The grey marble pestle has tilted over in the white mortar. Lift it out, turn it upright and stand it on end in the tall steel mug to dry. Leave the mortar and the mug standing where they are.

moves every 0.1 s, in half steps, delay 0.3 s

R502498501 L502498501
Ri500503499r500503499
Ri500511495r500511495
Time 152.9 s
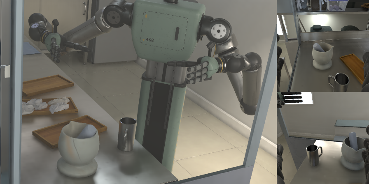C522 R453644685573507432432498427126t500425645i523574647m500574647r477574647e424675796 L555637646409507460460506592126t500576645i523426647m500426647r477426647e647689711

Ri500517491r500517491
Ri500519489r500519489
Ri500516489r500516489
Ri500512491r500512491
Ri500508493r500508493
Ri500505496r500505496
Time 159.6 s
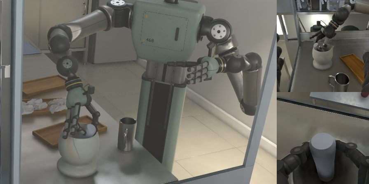C522 R481683603543577453433493426033t500474644i523588641m500524646r477588641e435636709 L555637646409507460460506592126t500576645i523426647m500426647r477426647e647689711

R497408510e502438491
R500406507e500424493
R501412506e505422496
R502430504e508444496
R499450504e512460494
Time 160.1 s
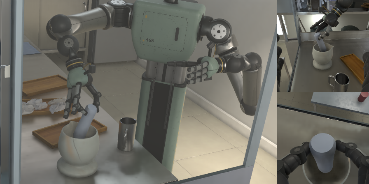C522 R480664605544577453433493426033t500474644i523588641m500524646r477588641e434626709 L555637646409507460460506592126t500576645i523426647m500426647r477426647e647689711

R500474503e507478498
Re508490496
hold
R499494504
R502492507
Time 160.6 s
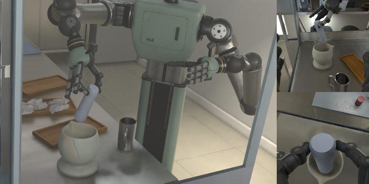C522 R481648605544577453433493426033t500474644i523588641m500524646r477588641e434613709 L555637646409507460460506592126t500576645i523426647m500426647r477426647e647689711

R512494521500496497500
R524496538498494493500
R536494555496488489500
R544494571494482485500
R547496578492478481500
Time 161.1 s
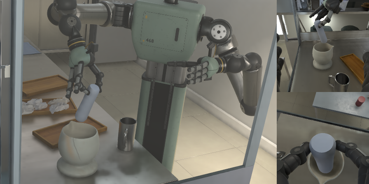C522 R482648607545576454434493425033t500474644i523588641m500524646r477588641e434613710 L555637646409507460460506592126t500576645i523426647m500426647r477426647e647689711

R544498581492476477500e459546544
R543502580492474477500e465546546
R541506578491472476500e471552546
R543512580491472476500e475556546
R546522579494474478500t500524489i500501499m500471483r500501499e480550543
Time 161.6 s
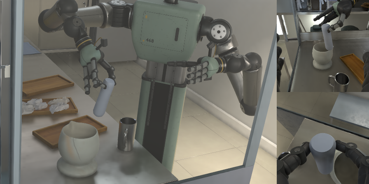C522 R494648625563565458446497416033t500474644i523588641m500524646r477588641e423625720 L555637646409507460460506592126t500576645i523426647m500426647r477426647e647689711

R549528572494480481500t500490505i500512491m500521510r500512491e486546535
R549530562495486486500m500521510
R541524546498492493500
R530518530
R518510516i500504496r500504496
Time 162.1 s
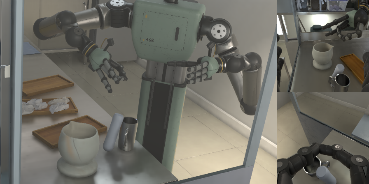C522 R507652646583548470466499406000t500488641i523589640m500501638r477589640e416639733 L555637646409507460460506592126t500576645i523426647m500426647r477426647e647689711

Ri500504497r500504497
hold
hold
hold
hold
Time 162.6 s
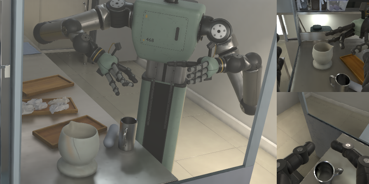C522 R514656653585545472470499405024t500478645i523600632m500520647r477600632e415643736 L555637646409507460460506592126t500576645i523426647m500426647r477426647e647689711

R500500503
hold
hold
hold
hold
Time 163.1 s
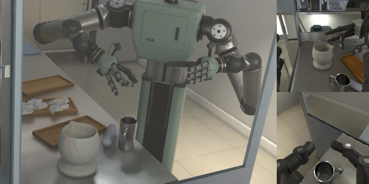C522 R513656653585545473470499405024t500478645i523603629m500520647r477603629e415643736 L555637646409507460460506592126t500576645i523426647m500426647r477426647e647689711

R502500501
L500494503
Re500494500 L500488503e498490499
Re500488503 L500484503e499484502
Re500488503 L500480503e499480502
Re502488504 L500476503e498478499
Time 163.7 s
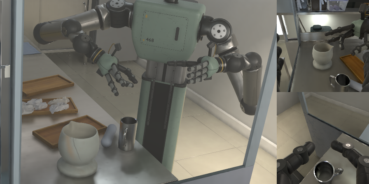C522 R514656653585545473470499405024t500478645i523603629m500520647r477603629e415643736 L555636646409507460460506591126t500576645i523426647m500426647r477426647e647689711

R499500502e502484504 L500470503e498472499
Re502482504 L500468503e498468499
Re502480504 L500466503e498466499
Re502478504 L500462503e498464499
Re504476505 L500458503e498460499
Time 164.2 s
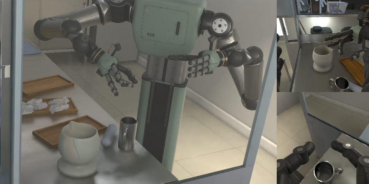C522 R513656653585545472470499405024t500478645i523603629m500520647r477603629e415640737 L555629646409507460460506591126t500576645i523426647m500426647r477426647e647683711

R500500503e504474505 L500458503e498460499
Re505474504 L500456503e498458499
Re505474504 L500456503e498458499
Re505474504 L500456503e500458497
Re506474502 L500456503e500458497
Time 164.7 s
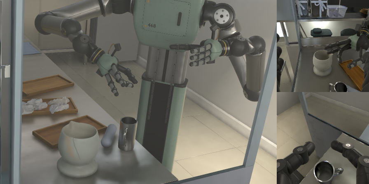C522 R514656653585545473470499405024t500478645i523603629m500520647r477603629e416633739 L555619646409507460460506591126t500576645i523426647m500426647r477426647e647672711

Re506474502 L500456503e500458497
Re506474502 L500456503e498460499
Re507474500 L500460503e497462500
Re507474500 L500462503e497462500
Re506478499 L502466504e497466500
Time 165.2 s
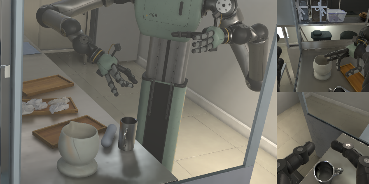C522 R514656653585544473470499405024t500478645i523603629m500520647r477603629e417626740 L555607646409507460460506591126t500576645i523426647m500426647r477426647e647660711

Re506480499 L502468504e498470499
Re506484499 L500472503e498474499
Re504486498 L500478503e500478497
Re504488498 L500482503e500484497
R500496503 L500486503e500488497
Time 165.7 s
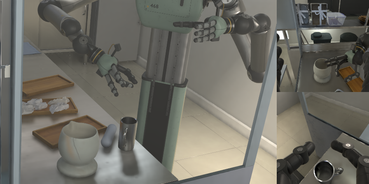C522 R514656653585544473470499405024t500478645i523603629m500520647r477603629e418619741 L555598646409507460460506591126t500576645i523426647m500426647r477426647e647651711

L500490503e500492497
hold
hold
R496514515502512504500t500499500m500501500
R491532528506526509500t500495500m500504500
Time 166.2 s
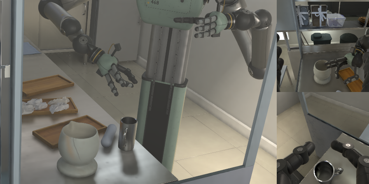C522 R514656653585544472470499405024t500478645i523603629m500520647r477603629e419616741 L555594646409507460460506591126t500576645i523426647m500426647r477426647e647647711

R490536537507534510500t500492500m500508500
R491536538508536509500t500490500m500510500
R491538538508536509500t500490500m500510500 L500498503
R491540536507536510500
R492540537507536510500
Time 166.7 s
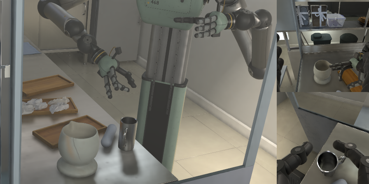C522 R512663658575551459451501413035t500473645i523603629m500525647r477603629e416618750 L555594646409507460460506592126t500576645i523426647m500426647r477426647e647647711

R494538538507534510500
R493538540509536512500
R493538540509536512500t500499500
R492536537507534510500
R492540537507536510500
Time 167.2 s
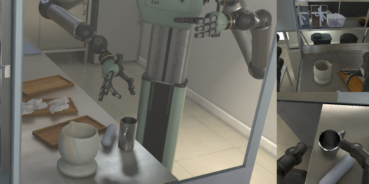C522 R509674667553561441425502434051t500465645i523603629m500534647r477603629e415622761 L555594646409507460460506592126t500576645i523426647m500426647r477426647e647647711

R494540535507536510500e522536517
R495540534507536510500e528540513
R496536532507534510500
R494536531507532510500
R495534526506528509500
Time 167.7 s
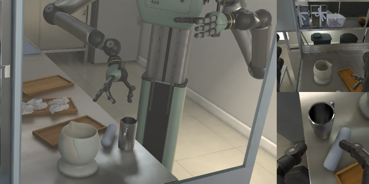C522 R506685677525570433407498463051t500465645i523603629m500534647r477603629e419629768 L555594646409507460460506592126t500576645i523426647m500426647r477426647e647647711

R496528519504524508500
R494526515504524508500
R494524511504520508500
R495520506502516507500
R496516502501514506500
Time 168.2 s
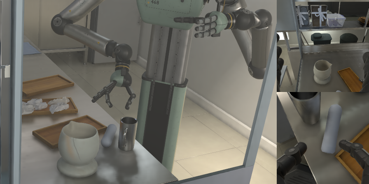C522 R504695684501576435401493490051t500465645i523603629m500534647r477603629e428640768 L555594646409507460460506591126t500576645i523426647m500426647r477426647e647646711

R496514502501512506500
R506512499500510503500e546530485
R507510498500510503500e573562552
R491522506504512505500e582568587
R482536507502514507500e560544567
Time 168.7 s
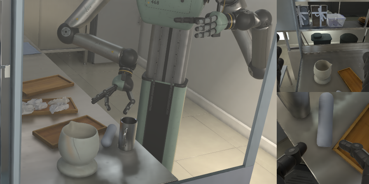C522 R503700686489578438401489503051t500465645i523603629m500534647r477603629e438646755 L555594646409507460460506591126t500576645i523426647m500426647r477426647e647646711

R487532498501510506500e535522534
R494516495e516508512
hold
hold
hold
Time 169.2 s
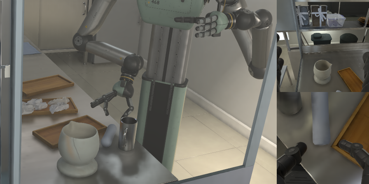C522 R502707685481579442402485512051t500465645i523603629m500534647r477603629e454658769 L556594646409507460460506591126t500576645i523426647m500426647r477426647e647646711

R498512493
R496528485
R494536481501502498500
R494536481
R494532485
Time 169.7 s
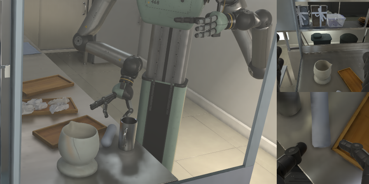C522 R501710684481579441402485512051t500465645i523603629m500534647r477603629e454658770 L555594646409507460460506591126t500576645i523426647m500426647r477426647e647646711

R496526489e498500509
R496522492
R495514494
R498508499
hold
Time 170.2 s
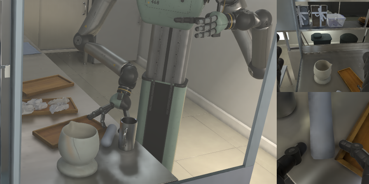C522 R500719679480579442402485513051t500465645i523603629m500534647r477603629e454659772 L555594646409507460460506591126t500576645i523426647m500426647r477426647e647646711

hold
Rt500501500m500498500
Rt500505500m500495500
Rt500508500m500491500
Rt500511500m500489500
Rt500503500m500495499
Rt500512497i500496504m500481494r500496504
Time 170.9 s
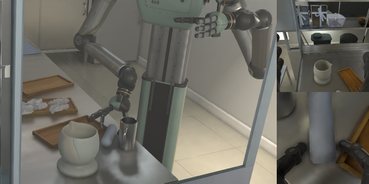C522 R500720678481579442402486513049t500466645i523603629m500532647r477603629e455659773 L555594646409507460460506592126t500576645i523426647m500426647r477426647e647646711

Rt500521492i500494505m500467485r500494505
Rt500526489i500494505m500461480r500494505
Ri500494505m500463481r500494505
Rt500527489i500494505m500461480r500494505
Ri500493505r500493505
